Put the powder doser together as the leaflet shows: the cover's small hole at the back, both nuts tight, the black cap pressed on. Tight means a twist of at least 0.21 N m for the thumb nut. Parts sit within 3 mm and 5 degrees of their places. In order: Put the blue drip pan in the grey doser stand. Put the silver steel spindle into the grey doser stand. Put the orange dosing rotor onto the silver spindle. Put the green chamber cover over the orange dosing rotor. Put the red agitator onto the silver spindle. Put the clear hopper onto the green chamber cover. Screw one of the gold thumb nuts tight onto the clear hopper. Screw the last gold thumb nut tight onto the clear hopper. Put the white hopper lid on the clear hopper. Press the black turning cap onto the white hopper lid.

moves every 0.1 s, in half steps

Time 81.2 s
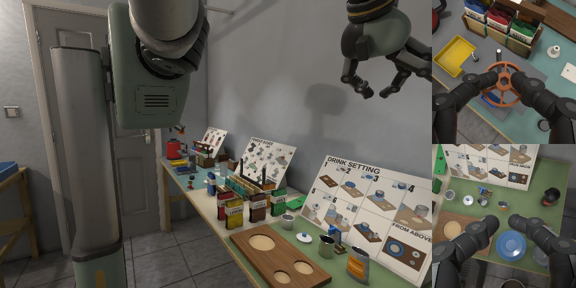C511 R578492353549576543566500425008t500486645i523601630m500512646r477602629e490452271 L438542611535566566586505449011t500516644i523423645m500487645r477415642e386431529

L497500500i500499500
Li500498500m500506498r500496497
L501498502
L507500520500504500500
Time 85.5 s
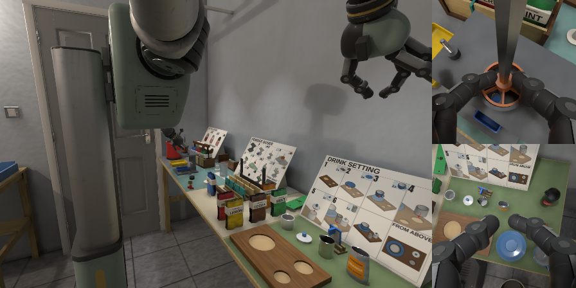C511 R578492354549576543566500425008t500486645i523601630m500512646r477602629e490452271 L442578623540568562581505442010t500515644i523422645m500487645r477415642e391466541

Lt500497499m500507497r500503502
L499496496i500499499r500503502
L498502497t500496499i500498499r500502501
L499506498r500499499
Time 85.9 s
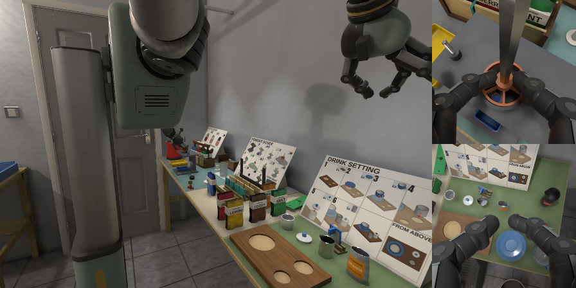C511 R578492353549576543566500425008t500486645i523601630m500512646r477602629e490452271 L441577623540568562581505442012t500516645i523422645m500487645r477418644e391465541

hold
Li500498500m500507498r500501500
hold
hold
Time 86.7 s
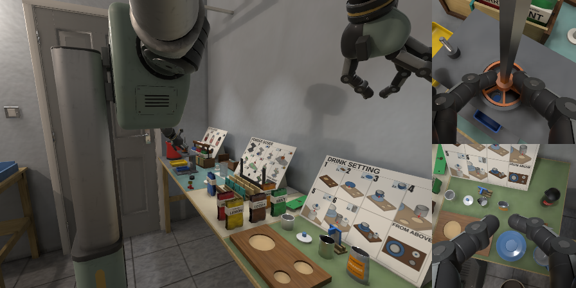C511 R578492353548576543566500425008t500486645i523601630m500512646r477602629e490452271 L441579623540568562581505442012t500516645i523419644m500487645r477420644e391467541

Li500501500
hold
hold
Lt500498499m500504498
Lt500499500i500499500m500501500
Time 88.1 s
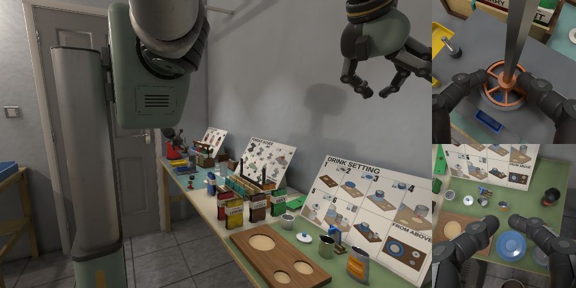C511 R578492353549576543566500425008t500486645i523601630m500512646r477602629e490452271 L441579623539568562581506442028t500522644i523407637m500477646r477408637e391467541

Lt500511501i500494495m500498500r500492494
Lt500511502i500496496
Lt500511502r500497497
L502486489i500496497
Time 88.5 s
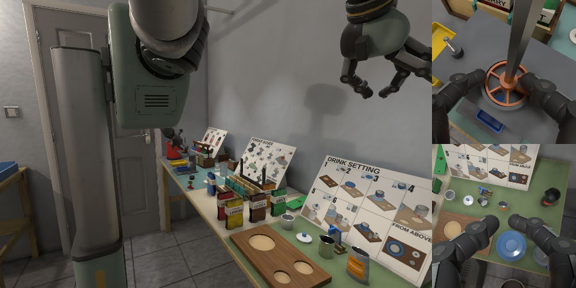C511 R578492353549576543566500425008t500486645i523601630m500512646r477602629e490452271 L441578624539568562581506442034t500526643i523401632m500474647r477399631e391467541

L496460478t500511502
L484426472t500503501r500497497
L475402463t500496500i500499499e482398476
L474390457t500493500
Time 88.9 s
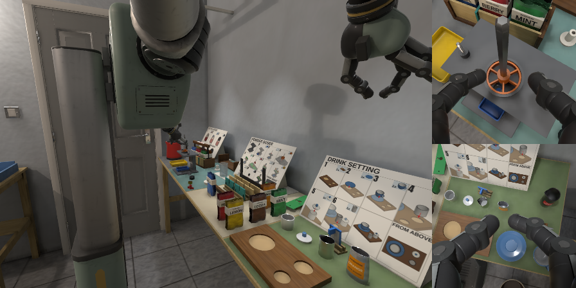C511 R578492354549576543566500425008t500486645i523601630m500512646r477602629e490452271 L438565618539568562581506442042t500533645i523397629m500474647r477400632e389451538

L474384455499502498500
L492394446497508500500
L526406434497516500500
L550418426496522501500
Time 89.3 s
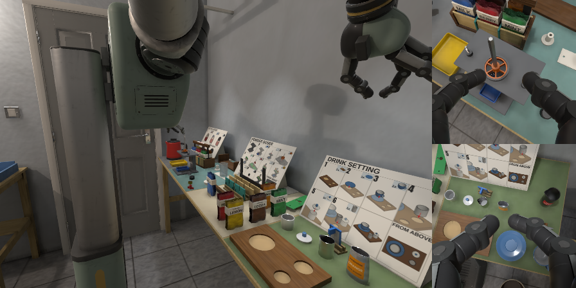C511 R578492353549576543566500425008t500486645i523601630m500512646r477602629e490452271 L436545608542568560579505439036t500528645i523398629m500474647r477400632e388428529

L559422422496526501500
L558426420496526501500
L558426417496528501500
L560428416494528502500
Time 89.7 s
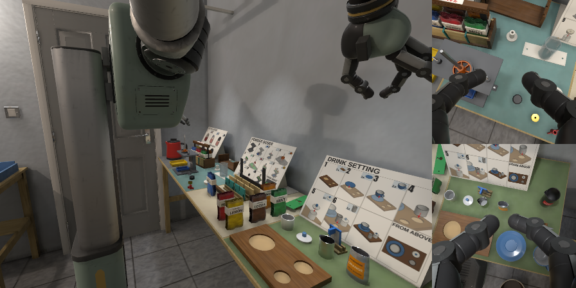C511 R578492353549576543566500425008t500486645i523601630m500512646r477602629e490452271 L450526589552571548565504424036t500528645i523398629m500474647r477400632e390412518

L560428416494528502500
L561430415494528502500e490458440
L561430415496528501500e452484438
L560432416496526501500e431510447
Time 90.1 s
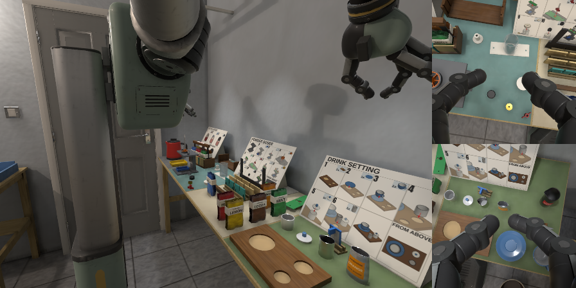C511 R578492353548576543566500425008t500486645i523601630m500512646r477602629e490452271 L464511570559573534548502412036t500528645i523398629m500474647r477400632e387403505

L557434416495526504500e429526461
L559436414495528504500e433540480
L561438415495528504500e444550502
L557448426497524502500e460554520
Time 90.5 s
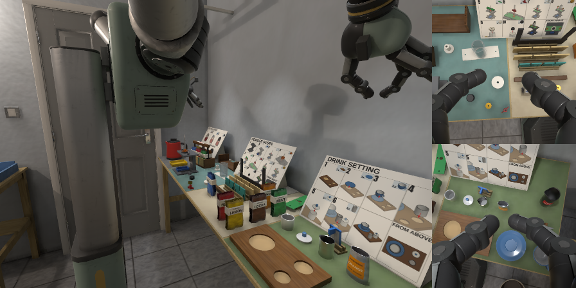C511 R578492353549576543566500425008t500486645i523601630m500512646r477602629e490452271 L477497550563575520530500405036t500528645i523398629m500474647r477400632e373411500

L544460442497520502500e474550532
L527478463498514501500e489536528
L511490484e495518514
L500498497e501504504
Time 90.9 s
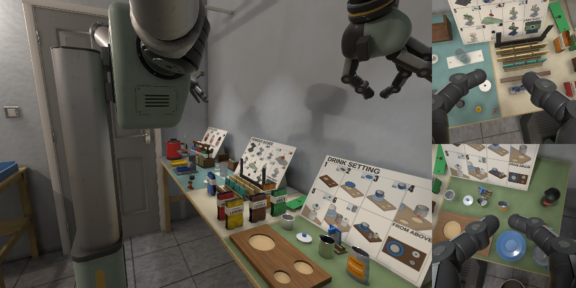C511 R578492353548576543566500425008t500486645i523601630m500512646r477602629e490452271 L484492542563576513520500402036t500528645i523398629m500474647r477400632e369419504

Le501500502
hold
hold
hold
L498500501
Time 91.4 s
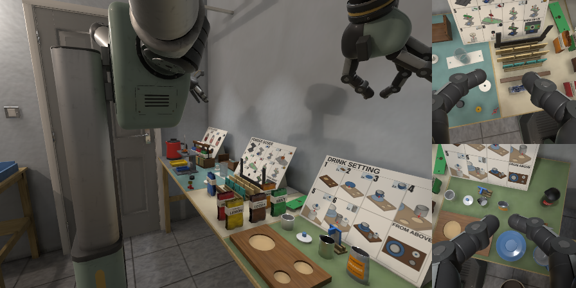C511 R578492353548576543566500425008t500486645i523601630m500512646r477602629e490452271 L484492542563576513520500402036t500528645i523398629m500474647r477400632e369419505

L497500502
hold
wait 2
Rt500497501i500500499m500504501r500499501
Rt500483505i500496503m500518504r500493506
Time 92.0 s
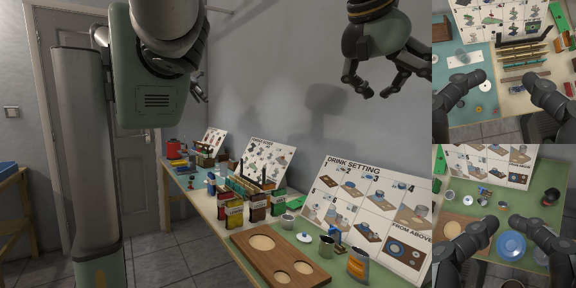C511 R578492353549576543566500425009t500486645i523601631m500512646r477602629e490452271 L484492542564576513520500402036t500528645i523398629m500474647r477400632e369419505

Rt500464506i500486510m500535506r500483512
Rt500447500i500480512m500548501r500477514
Rt500455496i500485508m500543496r500480511
Rt500468494i500493503m500528495r500486507
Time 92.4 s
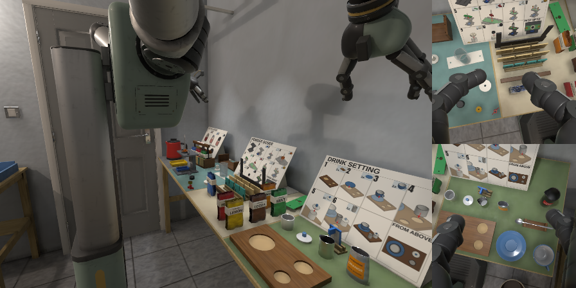C511 R578492353549576543566500425100t500441650i523578647m500559651r477581643e490452271 L484492542564576513520500402036t500528645i523398629m500474647r477400632e369419505

Ri500499499m500515496
Ri500500499
Ri500501499
Ri500504497 B501503502
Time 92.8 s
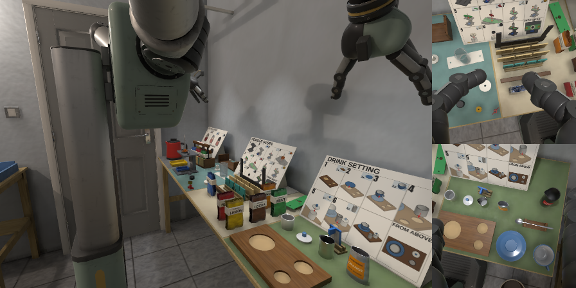C511 R578492353548576543566500425126t500426646i523570650m500573647r477574647e490452271 L484492542564576513520500402036t500528645i523398629m500474647r477400632e369419505

Rt500498499i500505497 B503510510
Ri500506497 B507519521
L497502510498500501500 B510529532
B513539542
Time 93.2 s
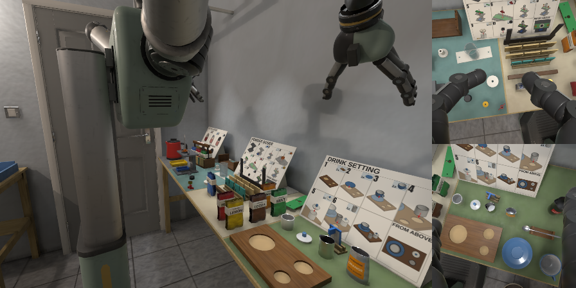C511 R579492367546576546570501429126t500425645i523570650m500573647r477574647e497452282 L475491551562576517526500403036t500528645i523398629m500474647r477400632e362419509

B516548551
B518555558
B518559563
B518562567
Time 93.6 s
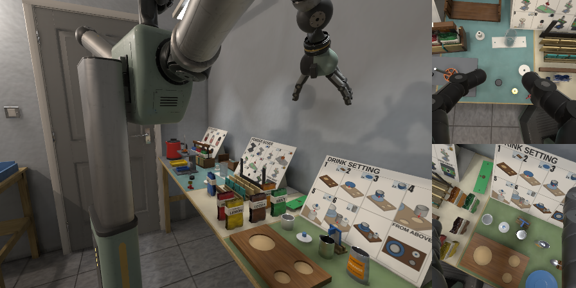C511 R579492418537576553581500442126t500424645i523570650m500573647r477574647e512452318 L445492581558577527542500409036t500528645i523398629m500474647r477400632e341419518

L494498495 B519563568
B519562567
B518560565
B517556560
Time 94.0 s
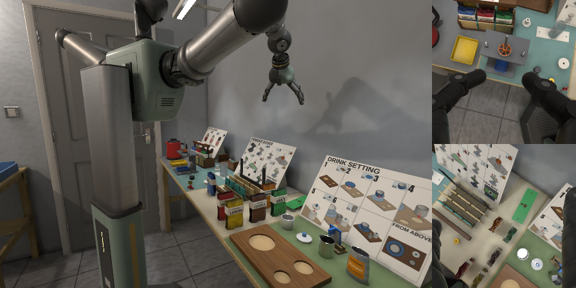C511 R566492474526576559591500460126t500424645i523570650m500573647r477574647e521452362 L402492606552577538560500420036t500528645i523398629m500474647r477400632e313419523

B516551555
B514543547
B511535538
B508525527
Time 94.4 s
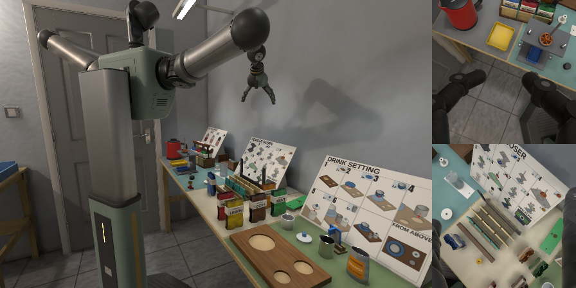C511 R550492513517577562596500473126t500424645i523570650m500573647r477574647e522452395 L368492619546577545571499429036t500528645i523398629m500474647r477400632e293419524

B505515516
hold
hold
hold
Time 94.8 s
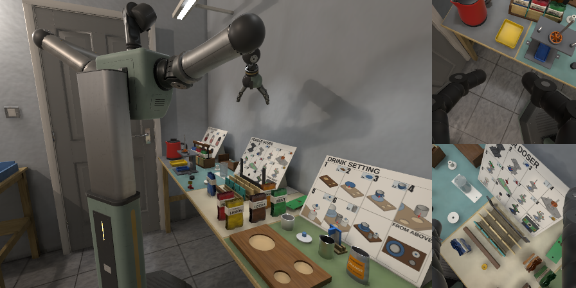C511 R547492519515576563597500476126t500424645i523570650m500573647r477574647e521452401 L362492620545577546573500431036t500528645i523398629m500474647r477400632e289419523

hold
hold
hold
hold
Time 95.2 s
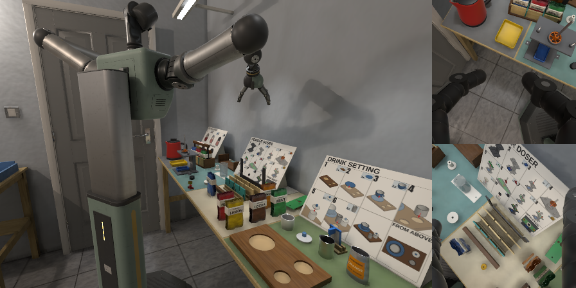C511 R547492519515576563597500476126t500424645i523570650m500573647r477574647e522452401 L362492620544577546573500431036t500528645i523398629m500474647r477400632e289419524

hold
hold
R513522488500508500500t500501500i500503497
R527546480502516499500t500504500i500500497m500496500r500496500
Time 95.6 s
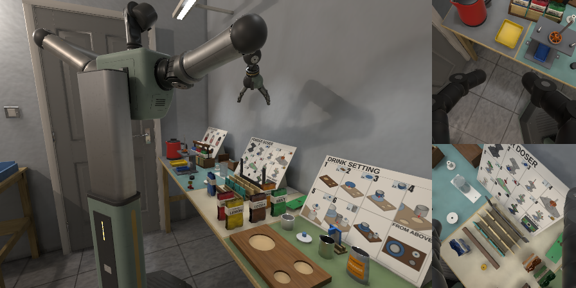C511 R548494518517576562597500474126t500425645i523571650m500573647r477574647e521452401 L362492620544577546573500431036t500528645i523398629m500474647r477400632e289419524

R540572470502524499500t500508500i500495497m500493500r500493500
R550592463502528499500t500510500i500493498m500490500r500490500
R555604460502532499500t500511499i500492498m500490499r500490499
R556606458503534498500t500509499i500491499m500490499r500490499
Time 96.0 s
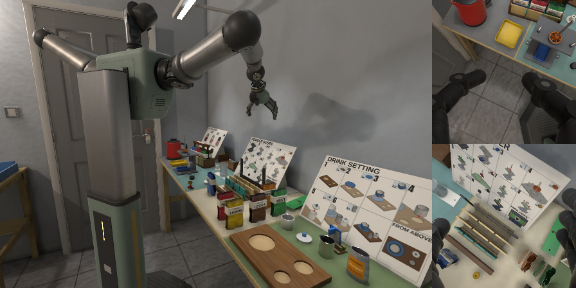C511 R559513511529576558589500455110t500435645i523563647m500562647r477563647e517451397 L362492620544577546573500431036t500528645i523398629m500474647r477400632e289419524

R556606458503532498500t500507500i500491500m500490500r500490500e499514496
R556604461502532499500t500506500i500490500m500490500r500490500
R554606462502532499500t500506500i500489500m500489500r500489500
R554608462502532499500t500507500i500496500m500495500r500495500
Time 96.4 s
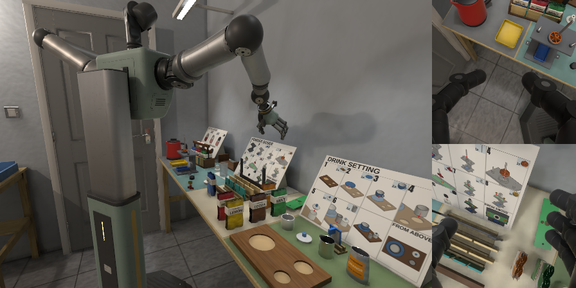C511 R570533504541575552578500437092t500442645i523552647m500552647r477552647e519454398 L362492620544577546573500431036t500528645i523398629m500474647r477400632e289418524

R554608462500532497500t500508500i500496500m500496500r500495500
R553606464500532497500t500504500i500499500m500499500r500499500e541532532
R553608464500532497500t500501500i500496500m500496500r500496500
R552604466502530496500t500499500i500499500m500499500r500499500
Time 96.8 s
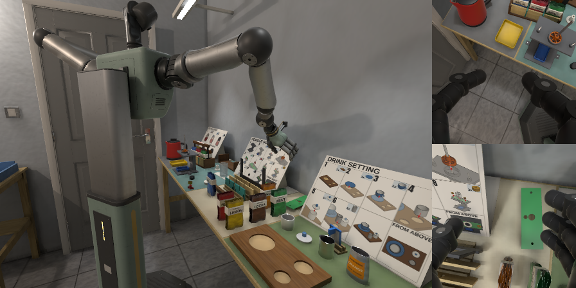C511 R584560494554574540559500419081t500448645i523547647m500546647r477546646e528460405 L362492620544577546573500431036t500528645i523398629m500474647r477400632e289418524

R541586472500524497500t500503500i500498500m500499500
R527562480500516497500t500503500m500499500r500499500
R513530490502508499500t500508500i500496500m500497500r500497500
R502508496t500502500i500499500m500501500r500501500
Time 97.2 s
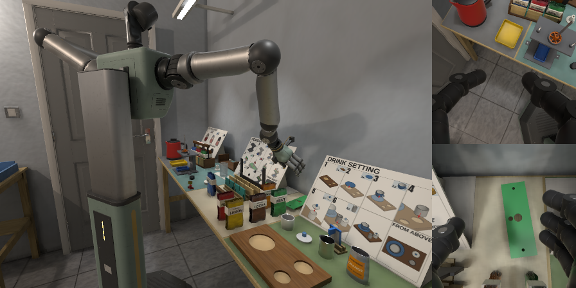C511 R591575490560573533548500412076t500451645i523545647m500545647r477545646e535464413 L362492620544577546573500431036t500528645i523398629m500474647r477400632e289418524

Rt500502500i500499500m500499500r500499500
Ri500501500m500501500r500501500
Rr500501500
Rm500501500
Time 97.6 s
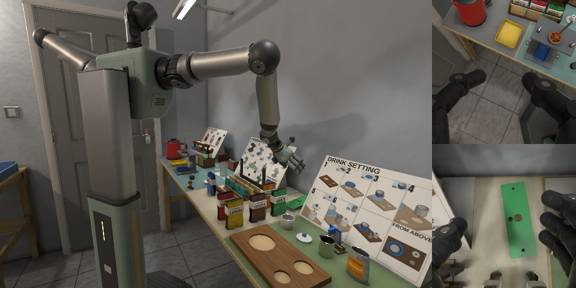C511 R591574490560573533548500412075t500452645i523545647m500545647r477545647e535464413 L362492620544577546573500431036t500528645i523398629m500474647r477400632e289418524

R498498501
R498498501
R498498501
hold
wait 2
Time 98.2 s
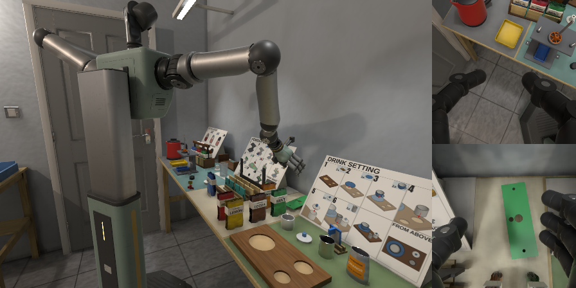C511 R591574490560573533548500412075t500452645i523545647m500545647r477545647e535464414 L362492620544577546573500431036t500528645i523398629m500474647r477400632e289418524

R506508501494500509500m500499500r500499500
R511520502487498519500t500504500i500498500m500498500r500498500
R521534505480496530500t500501500i500499500m500499500r500499500
R526544505474496539500t500502500m500499500r500498500
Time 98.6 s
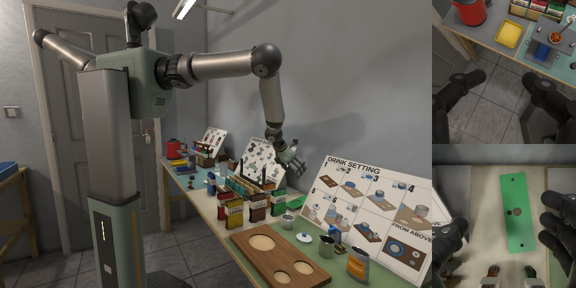C511 R593579491549583527550499413073t500454645i523544647m500544647r477544647e538466418 L362492620544577547573500431036t500528645i523398629m500474647r477400632e289418524

R530546507470496544500r500499500
R529546506470496544500r500499500
R529548506472496540500r500501500
R526550505474496539500
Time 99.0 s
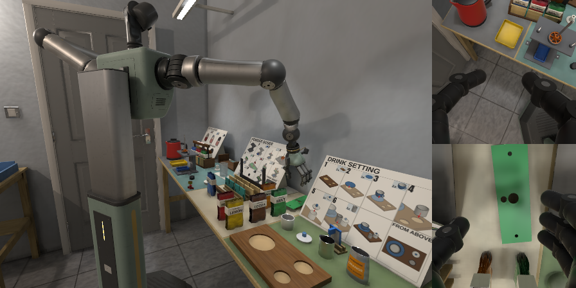C511 R599591492519598509553498415072t500455645i523544647m500544647r477544647e547475438 L362492620544577546573500431036t500528645i523398629m500474647r477400632e289418524

R526556505478498531500e525552638
R527560503484500519500e512556630
R528554501492500509500e498556606
R522554496
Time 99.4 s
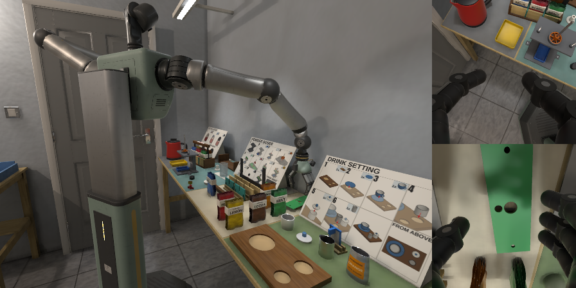C511 R605604493501600498555497416072t500455645i523544647m500544647r477544647e550487465 L362492620544577547573500431036t500528645i523398629m500474647r477400632e289419523

R516548495
R508544494
R504538495
R502534496
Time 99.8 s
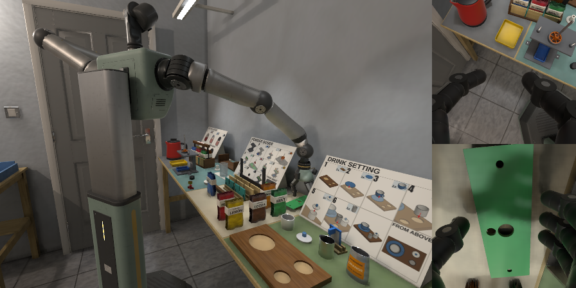C511 R607614492502600498555497416072t500455645i523544647m500544647r477544647e546498475 L362492620544577547573500431036t500528645i523398629m500474647r477400632e289419523

R500520497e488526521
R499506498e496508508
R499498498e501500502
R499498498500500500500e500500503
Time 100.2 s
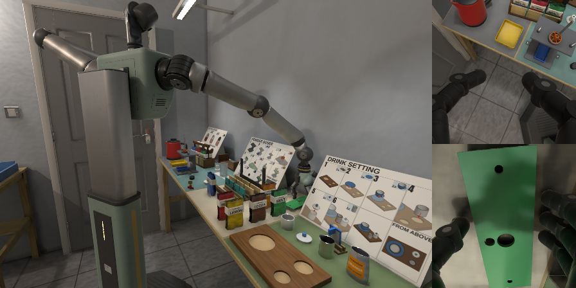C511 R607617492502600497555497416072t500455645i523544647m500544647r477544647e544501477 L362492620544577546573500431036t500528645i523398629m500474647r477400632e289419523

Re500500503
hold
hold
hold
R498498497
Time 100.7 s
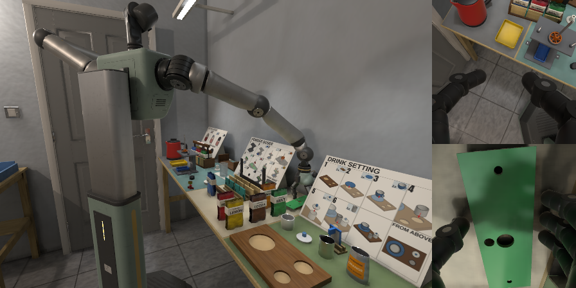C511 R608617492502600497555497416072t500455645i523544647m500544647r477544647e544501478 L362492620544577546573500431036t500528645i523398629m500474647r477400632e289419523

R496498495
hold
hold
Rr500499500
Rt500503500i500496500m500496500r500496500
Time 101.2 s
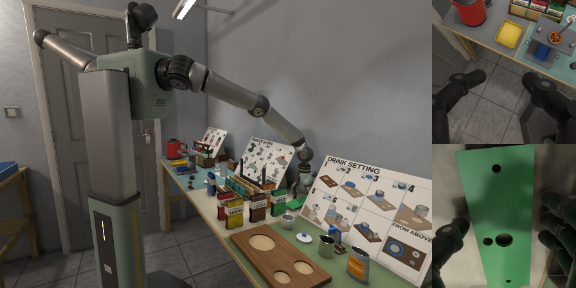C511 R608617492502600497555497416072t500455645i523544647m500544647r477544647e545500477 L362492620544577546573500431036t500528645i523398629m500474647r477400632e289419523

Rt500507500i500493500m500492500r500492500
Rt500510500i500490500m500489500r500490500
Rt500511500i500489500m500489500r500489500
Rt500504499i500498500m500498500r500498500
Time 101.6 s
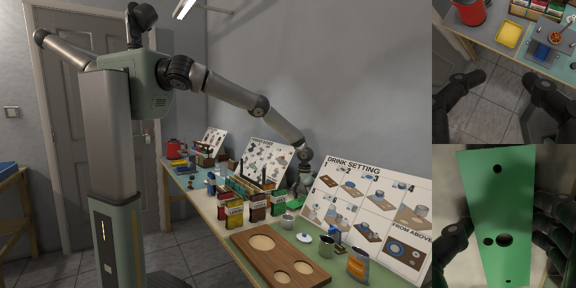C511 R608617492502600497555497416056t500461646i523535647m500535647r477535647e545500477 L362492620544577546573500431036t500528645i523398629m500474647r477400632e289419523

Rt500512498i500496499m500496499r500496499
Rt500521495i500492498m500491498r500492498
Rt500524494i500488498m500488498r500488498
Rt500525494i500486498m500486498r500486498
Rm500485498
hold
Rt500525494
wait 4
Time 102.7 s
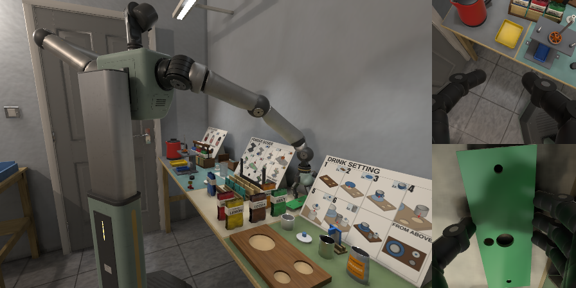C511 R607617492502600497555497416054t500463645i523535647m500535647r477535646e545500477 L362492620544577546573500431036t500528645i523398629m500474647r477400632e289419523

R494498495
R488494494
R484494492
R481496491
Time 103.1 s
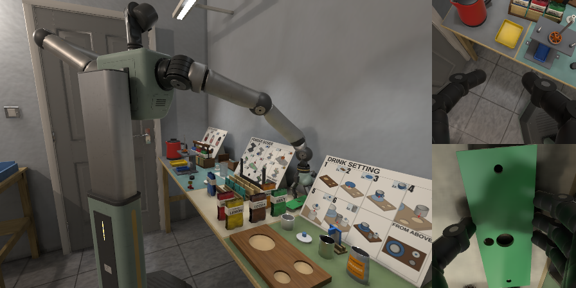C511 R606617491502600497555497416054t500463645i523535647m500535647r477535646e546497473 L362492620544577546573500431036t500528645i523398629m500474647r477400632e289419523

R480496490
R478496491
R481498494
R486502495
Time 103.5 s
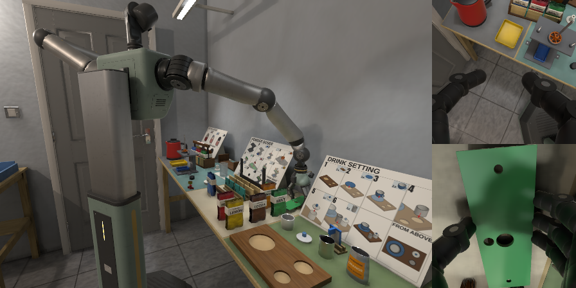C511 R602617489502600497555497416054t500463645i523535647m500535647r477535646e548494467 L362492620544577546573500431036t500528645i523398629m500474647r477400632e289419523

R492502496
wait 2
Rt500522495i500488498m500487498r500487498
Rt500510498i500494499m500494499r500494499
Rt500499500i500500501m500500501r500501500
Ri500501500m500501500
Ri500501500m500501500r500501500
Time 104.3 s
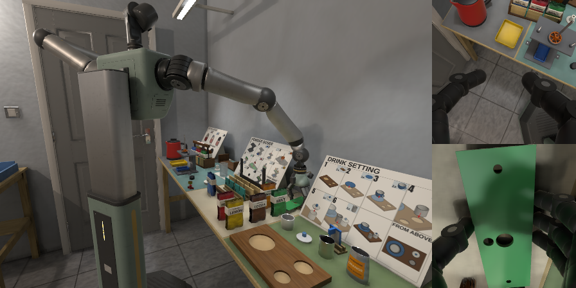C511 R601617489502600497555497416059t500461645i523537647m500537647r477537646e548494467 L362492620544577546573500431036t500528645i523398629m500474647r477400632e289419523

Rt500500499i500501500m500501500r500501500
Rt500499500i500502500m500502500r500502500
Rt500495500i500506500m500506500r500506500
Rt500492500i500507499m500507499r500507500
Rt500494500
Rt500497500i500503500m500503500
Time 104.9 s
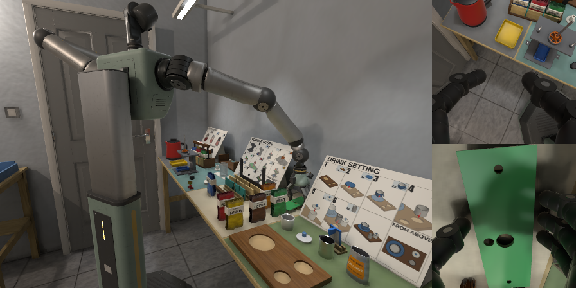C511 R601618489502600497555497416070t500455645i523543646m500543646r477543647e548494467 L362492620544577546573500431036t500528645i523398629m500474647r477400632e289419523

Rm500501500
hold
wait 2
R505496504
R517498510
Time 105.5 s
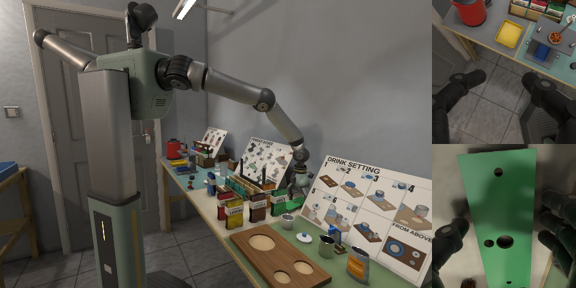C511 R602617490502600498555497416072t500454645i523544647m500544647r477544646e548494468 L362492620544577547573500431036t500528645i523398629m500474647r477400632e289419523

R525500517
R525500517
R517498513
R506498505
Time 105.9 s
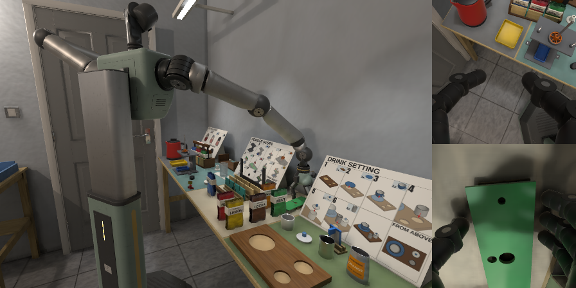C511 R607618493501600497555497416072t500454645i523544647m500544647r477544646e545500477 L362492620544577546573500431036t500528645i523398629m500474647r477400632e289419523

hold
hold
Rt500501500m500499500r500499500
Rt500505500i500496500m500496500r500496500
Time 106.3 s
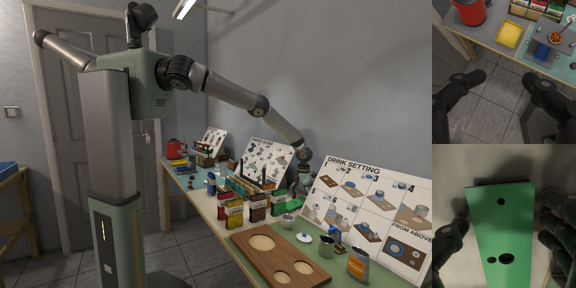C511 R607618493502600497555497416071t500455645i523544647m500544647r477544646e545500477 L362492620544577547573500431036t500528645i523398629m500474647r477400632e289419523

Rt500508500i500493500m500492500r500492500
Rt500511500i500490500m500490500r500490500
Rt500511500i500489500m500489500r500489500
Rt500504500i500498500m500498500r500498500
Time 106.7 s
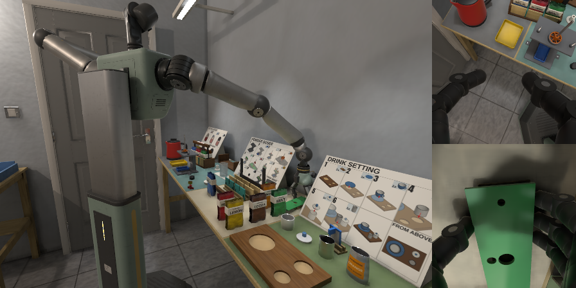C511 R607618493502600497555497416056t500462645i523535647m500535647r477535647e545500477 L362492620544577546573500431036t500528645i523398629m500474647r477400632e289419523

Rt500513498i500496499m500495499r500495499
Rt500522494i500492498m500491498r500491498
Rt500524494i500489498m500489498r500489498
Rt500525494i500487498m500486498r500486498
